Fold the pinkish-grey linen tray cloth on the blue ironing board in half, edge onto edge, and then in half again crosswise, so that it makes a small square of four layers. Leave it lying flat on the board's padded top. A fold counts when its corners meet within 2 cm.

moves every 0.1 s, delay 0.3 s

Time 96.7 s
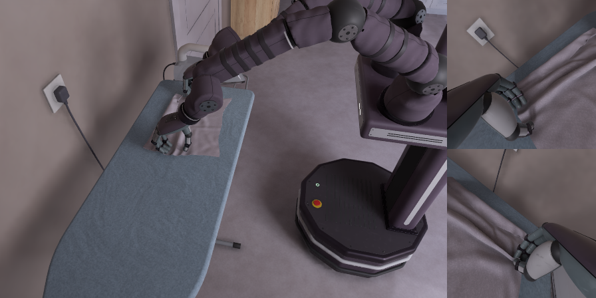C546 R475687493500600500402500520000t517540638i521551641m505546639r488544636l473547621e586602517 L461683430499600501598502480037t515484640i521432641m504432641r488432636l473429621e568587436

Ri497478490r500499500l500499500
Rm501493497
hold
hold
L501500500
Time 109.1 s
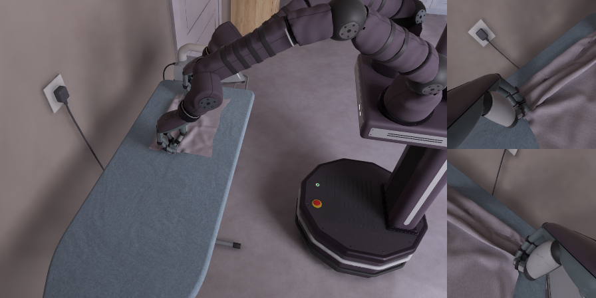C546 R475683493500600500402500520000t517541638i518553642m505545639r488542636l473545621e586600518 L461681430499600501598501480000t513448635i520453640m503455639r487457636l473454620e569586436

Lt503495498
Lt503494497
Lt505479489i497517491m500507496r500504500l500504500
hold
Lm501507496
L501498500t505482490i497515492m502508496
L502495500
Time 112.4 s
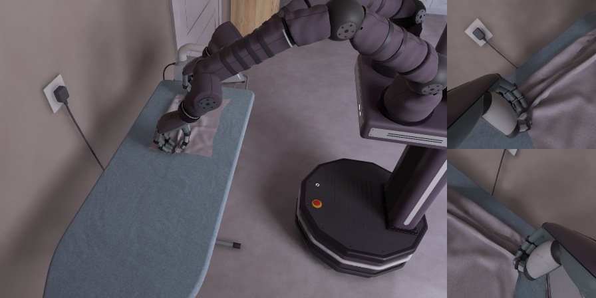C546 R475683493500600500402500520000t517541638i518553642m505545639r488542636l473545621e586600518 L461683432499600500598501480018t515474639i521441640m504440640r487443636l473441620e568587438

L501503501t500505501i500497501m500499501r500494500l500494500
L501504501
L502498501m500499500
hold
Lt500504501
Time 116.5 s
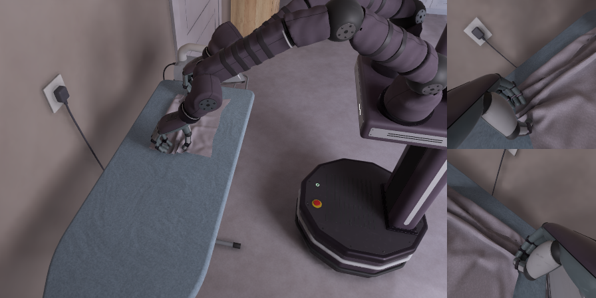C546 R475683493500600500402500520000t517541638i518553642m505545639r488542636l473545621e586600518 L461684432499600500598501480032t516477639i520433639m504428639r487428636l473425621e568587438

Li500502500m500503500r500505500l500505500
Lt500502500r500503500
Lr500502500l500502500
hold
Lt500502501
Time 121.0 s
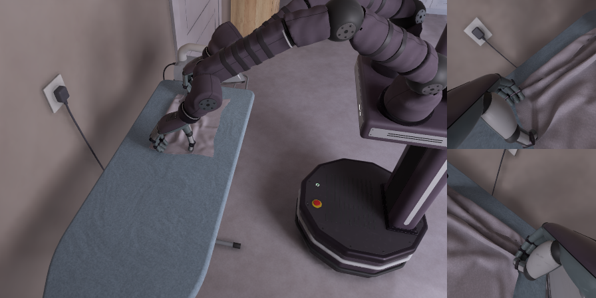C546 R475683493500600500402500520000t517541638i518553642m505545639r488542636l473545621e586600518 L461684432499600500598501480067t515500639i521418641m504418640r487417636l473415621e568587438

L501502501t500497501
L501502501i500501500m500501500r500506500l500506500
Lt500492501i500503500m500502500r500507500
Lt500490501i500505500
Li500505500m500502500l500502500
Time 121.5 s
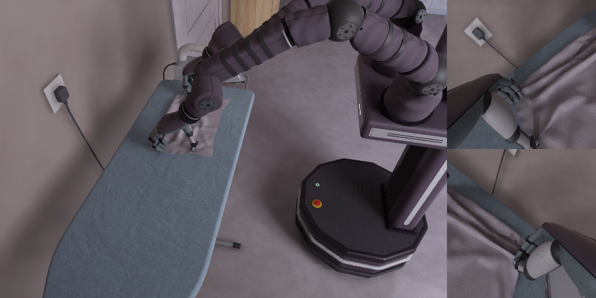C546 R475683493500600500402500520000t517541638i518553642m505545639r488542636l473545621e586600518 L461684432499600500598501480078t515507639i521414640m504414640r487413636l473410621e568587438

Lt500494501m500502500r500502500l500503500
Lt500496500m500502500r500503500
Lm500502500l500503500
L501499501i500501500m500501500r501500500l500500499
L501494501t500499500i500499500m500498500r500496500l500496500
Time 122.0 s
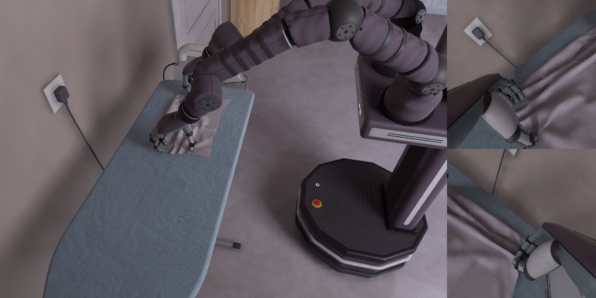C546 R475683493500600500402500520000t517541638i518553642m505545639r488542636l473545621e586601518 L461684432499600500598501480069t515502640i521418640m504418640r487421636l473419621e568587438

L503490501t500501500i500497500m500497500r500493500l500492500
L505486501500500500500m500497500r500493500l500493500
L510487501
L514491500i500499500
L515498500
L513504500
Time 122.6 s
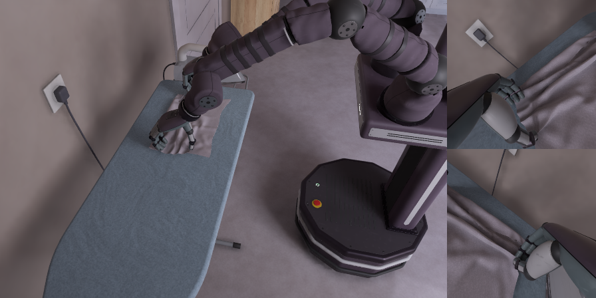C546 R475683493500600500402500520000t517541638i518553642m505545639r488542636l473545621e586600518 L462682432499600500598501480071t515501640i521415640m504415640r488415636l473412621e568586438

L509509500
L505511500
L503509500
hold
hold
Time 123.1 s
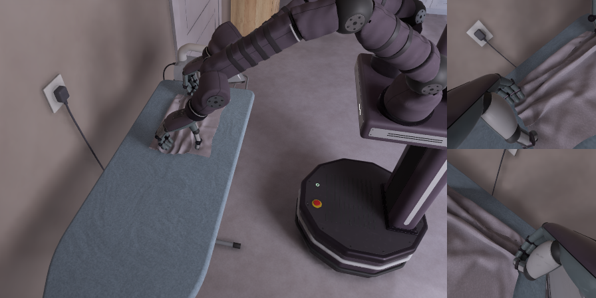C546 R475683493500600500402500520000t517541638i518553642m505545639r488542636l473545621e586600518 L467682432499600500598501480071t515501640i521415640m504415640r488414636l473411621e571582437

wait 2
L501501500t501500500
L501502500
Lt501501500i500499501
hold
Lm500499501
Lm500499500
hold
Lt501500500
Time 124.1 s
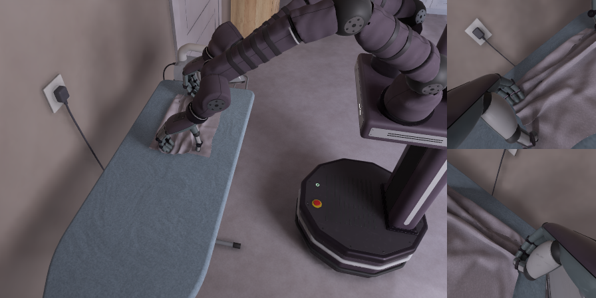C546 R475683493500600500402500520000t517541638i518553642m505545639r488542636l473545621e586600518 L467684432499600500598501480072t515502640i521416641m504415640r488414636l473411621e571583437

Li499498500
Lt500499500
Li499497500
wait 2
L502502501t501503500i500495500m500498500r500497500l500497500
L503502500i500494500
L505502500t501507499i500491500m500495500r500495500l500495500
L506502500t501508499i500492500
L507502500t500509499i500490500m500494500r500495500l500495500
L506502500t499503501m500494501
L506502500t499503501i501490500m500492501r500495500l500496500
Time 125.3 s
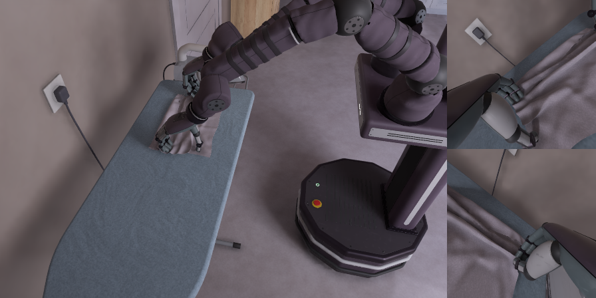C546 R475683493500600500402500520000t517541638i518553642m505545639r488542636l473545621e586601518 L467684432499600500598501480079t515504639i521410640m504411640r488410636l473407621e571583436

L506502500m500493501l500497500
L506502499t500505500i501494500m500491501r500495500l500495500
L507502499500500500500t500505499i500501500m500491500
L507502500t501507499i500501500m500488500r500494500l500497501
L506502500t501506499m500490500l500500501
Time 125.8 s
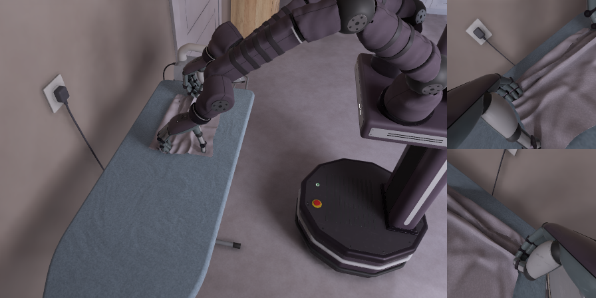C546 R475683493500600500402500520000t517541638i518553642m505545639r488542636l473545621e586601518 L469684431498600500598502480097t515512640i521397640m504404640r488403636l473400621e572582436

L506502500t501507498i500497500m500490500r500495500l500496499
L506502500
L507502500t500507497i500495500m500490500r500495499l500494497
L506501500
L506501500t500501500l500498499
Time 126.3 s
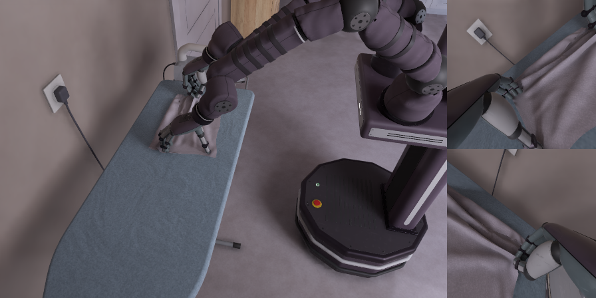C546 R475683493500600500402500520000t517541638i518553642m505545639r488542636l473545621e586601518 L470684431498600500598502480111t515520639i521396640m504393640r487395636l472395621e573580435

Lt500498501m500498500r500499500
Lm501500500
Lm500502500
Lm500504501
Lm500505501
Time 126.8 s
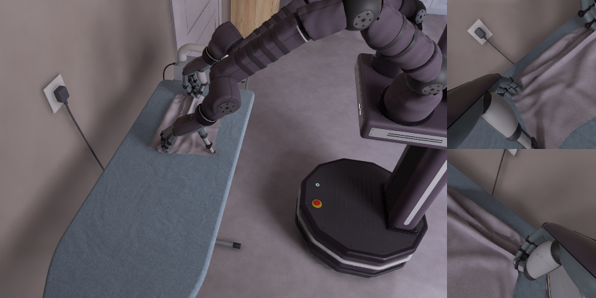C546 R475683493500600500402500520000t517541638i518553642m505545639r488542636l473545621e586601518 L472684431498600500598502480114t515526637i521391640m504384640r487390636l472389618e574579435

Lt500498501i499501501m500506501
Lm500507501
L502502501500500500500t499498501i499501500m500507501
Lm500506501
hold
L504503500m500505501
L505503499i501499500
L507502499t500498501m500505501
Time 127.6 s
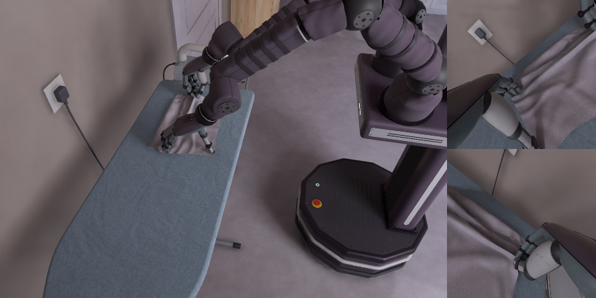C546 R475683493500600500402500520000t517541638i518553642m505545639r488542636l473545621e586600518 L472684431497600500598503480114t515525637i520392641m504390640r487390636l472389618e574579434

L509503499
L510503498
L511503498
L512503498
L513503498t500502499
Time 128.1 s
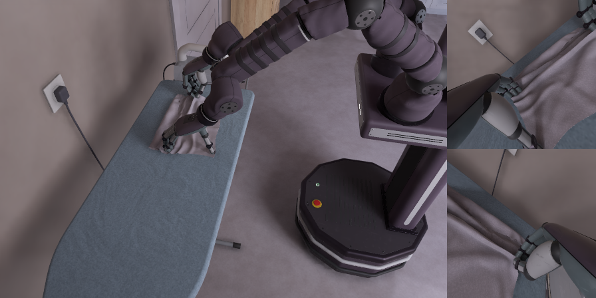C546 R475683493500600500402500520000t517541638i518553642m505545639r488542636l473545621e586601518 L473684430497600500598503480114t515522638i521391641m504392641r487390636l472389618e575578434

L513503498
L513503498t500502499
L512502498
L511503498t500502500
L510503499
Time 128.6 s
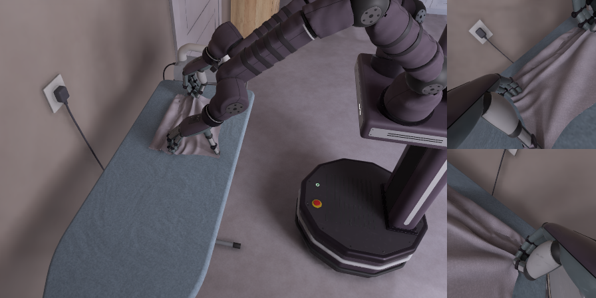C546 R475683493500600500402500520000t517541638i518553642m505545639r488542636l473545621e586601518 L477684430497600500598503480114t515523638i521391641m504391640r487390636l472389618e577576433

L510503499
hold
Lt501501499
hold
Lm501503501
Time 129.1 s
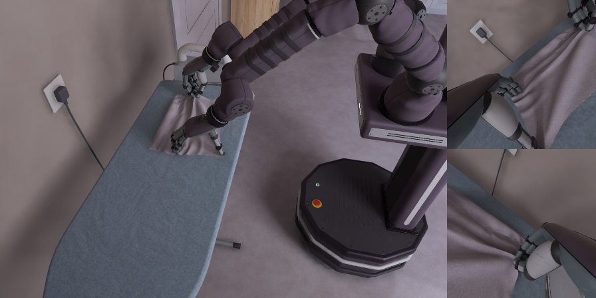C546 R475683493500600500402500520000t517541638i518553642m505545639r488542636l473545621e586600518 L480684429497600500598503480114t515524637i521391641m504391640r487390636l472389618e579574432

hold
hold
Lt500499501
hold
hold
Lt500499500m500504500
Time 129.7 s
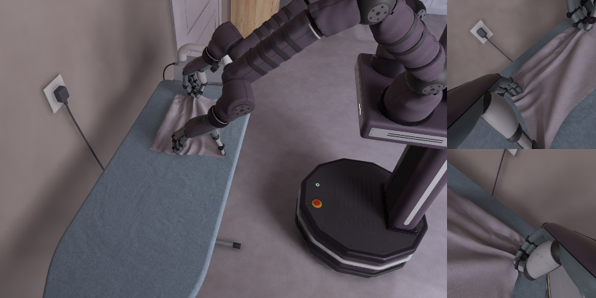C546 R475683493500600500402500520000t517541638i518553642m505545639r488542636l473545621e586601518 L480684429497600500598503480114t516525637i521391641m504391640r487390636l472389618e579574431

Lt500498500
hold
L503500500t500497501
L503496500t501497502
L502491501t500481503i500510500m500513501r500511500l500507503
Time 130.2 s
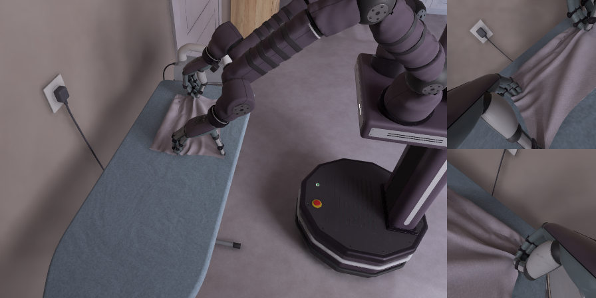C546 R475683493500600500402500520000t517541638i518553642m505545639r488542636l473545621e586601518 L481684429497600500598503480114t515524637i521391641m504391640r487390636l472389618e579574432

L499486501500499500500t500482502i500512500m500513500r500513500l500510502
L496483503t499488500i500511500m500512500r500512500l500511501
L493482504500498500500t499493499i500512500m500512500r500513500l500511500
L490484506500498499500t500492500i500512500m500512500r500513500l500512500
L487486508500497499500t500488500i500512500m500512500r500512500l500511500
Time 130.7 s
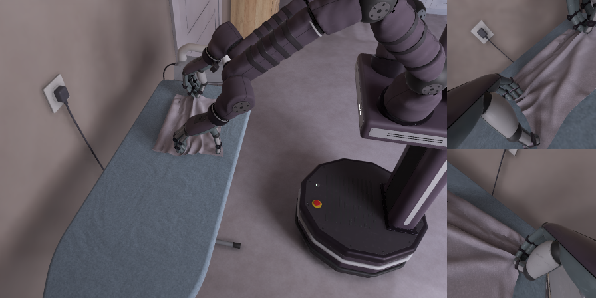C546 R475683493500600500402500520000t517541638i518553642m505545639r488542636l473545621e586601518 L481682429498600500598502481087t516505640i521402641m504404641r487402636l472399621e580573432

L484490510500497499500t500489500i500512500m499512500r500512500l500511500
L482494511500497500500t500492500i500512500m499512500r500512500l500511500
L481498511500497500500t500495500i500512500m500510500r500512500l500511500
L483503511500497500500t500497500i500505500r500505500l500505500
L485507510500497500500t500496500i500505500r500504500l500505500
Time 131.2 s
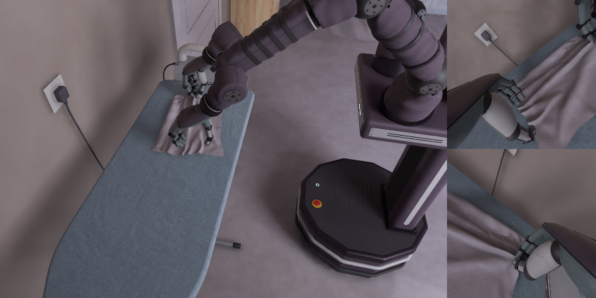C546 R475683493500600500402500520000t517541638i518553642m505545639r488542636l473545621e586600518 L475677431499600501599501484053t515491640i521421641m504424641r487422636l472418621e579573437

L487511509500497500500t500502499i500504499m500502499l500504500
L490514507t501488498i499512497m500505498
L494516504500498500500t500503500i500501500m500501500
L497514502500498500500t500490499i500504499m500502500
L499509501t499502501i500495502m500497501
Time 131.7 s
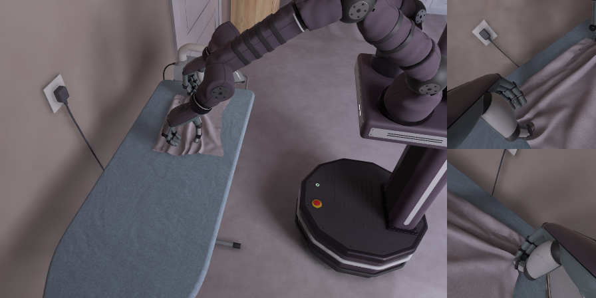C546 R475683493500600500402500520000t517541638i518553642m505545639r488542636l473545621e586600518 L468679435500600501599501488039t515487639i521433640m504433640r487432636l472429621e573578442

hold
L501500501t500505501i500496501
hold
Lt500501500
hold
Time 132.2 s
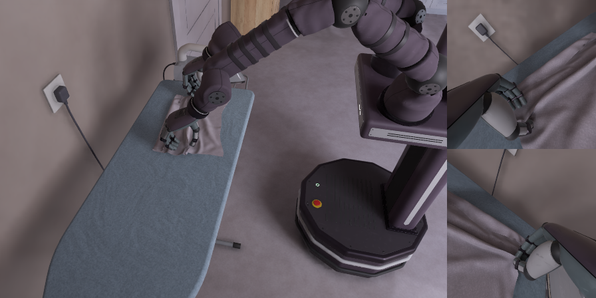C546 R475683493500600500402500520000t517541638i518553642m505545639r488542636l473545621e586600518 L467684436500600501600500490034t515482640i521434641m504433640r487432636l472429621e570582444

L501501501
hold
L501502501
Li501498500
L502503501
hold
hold
hold
Lt501501500i500499501
hold
Li499499501
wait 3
Lt501497500i500501500m500501500r500506500l500506500
Lt501488498i500506498m500503499
Lt502477495i500512497m500506498
L502503501t503467490i499517494m500509497l500502500
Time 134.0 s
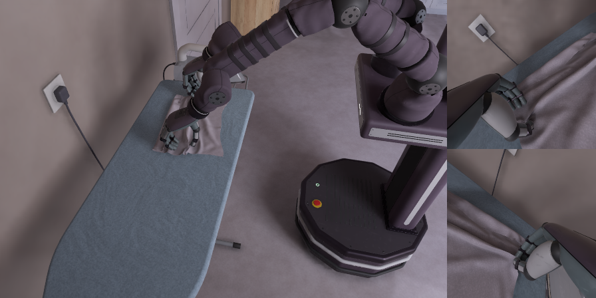C546 R475683493500600500402500520000t517541638i518553642m505545639r488542636l473545621e586601518 L467684436499600501600501490036t515484639i521433641m504433640r487434636l472431621e570582444

L501502501t502473491i499515495m500509498r500503500l500503500
Lt501485495i499510497m500509499r500506500l500506500
L502501500t501489497i500510498r500506500l500506500
L501502501t501493498i500509498m500503500r500505500l500506500
L501503501t500497500i500507499m500501501r500504500l500505500
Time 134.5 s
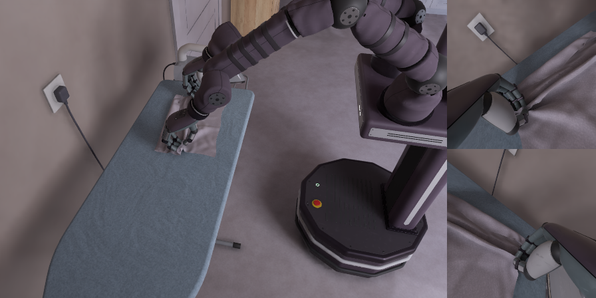C546 R475683493500600500402500520000t517541638i518553642m505545639r488542636l473545621e586600518 L467685436500600501600500490000t516459634i520445637m504444637r487441636l472438621e570582444

Lt499501501i500505500m500500502r500504500
Lt499501501l500502500
L503504501t499501501i500503500r500502500l500502500
Lt499502502i500502501r500502500
Lt499503501i500501501m500499501l500502500
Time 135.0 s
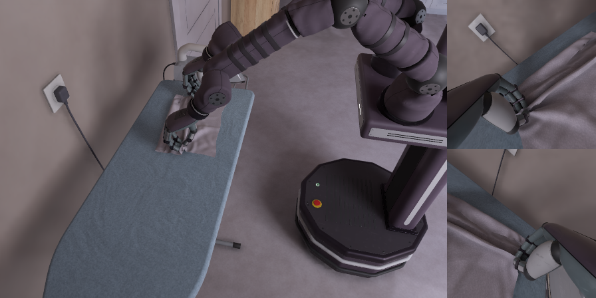C546 R475683493500600500402500520000t517541638i518553642m505545639r488542636l473545621e586600518 L466684436499600501600501491000t516461636i521447639m504447639r487448636l472446621e570582444

Lt500504501r500502500
Li500500501m500500501l500502500
Lt500504501
Li500499501
Lm500499501
Lt499503501
hold
Lt500497500i500502500m500501500
Lt501491497i500505498m500502499
Lt501486496i499507498m500503499
Li499507498m500503499r500501500
L503504501
Lt501487495i499508497m500502499r500502500l500501500
